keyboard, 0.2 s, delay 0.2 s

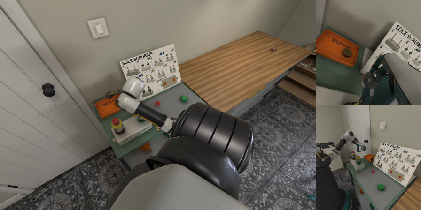R -148 563 466, -1 100 1, -36 -1 93, 19, tips 17 23 106, 17 71 107, 6 45 62, -10 43 56, -22 42 51. Base. Head -57 52. Camera 750, 0 79 61, 100 0 0

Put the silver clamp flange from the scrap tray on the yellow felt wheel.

> d14 f11 s13 e3 x15
